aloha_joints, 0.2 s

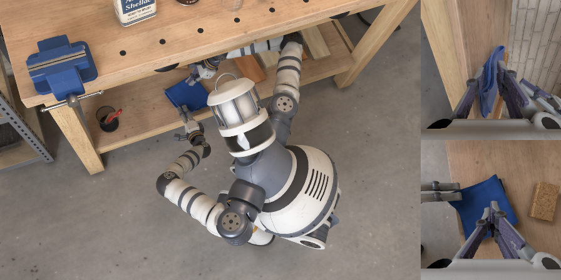R joints 139 85 72 114 86 48 -6, 509 -340 105, 38 26 -89, 57 -82 0, 0. L joints 115 -9 54 85 -18 57 -155, 497 -222 35, 66 -66 -35, 25 -25 94, 24. Torso joints 5. Camera 210 491 1664, 7 -37 -93, -92 -39 8
[2.014, -0.156, 0.951, 1.484, -0.310, 0.989, -2.709, 0.20, 2.431, 1.477, 1.265, 1.994, 1.505, 0.842, -0.098, 0.00, 0.005]

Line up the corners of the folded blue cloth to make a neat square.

[2.015, -0.137, 0.939, 1.542, -0.320, 1.031, -2.709, 0.20, 2.431, 1.477, 1.265, 1.994, 1.504, 0.843, -0.097, 0.00, 0.005]
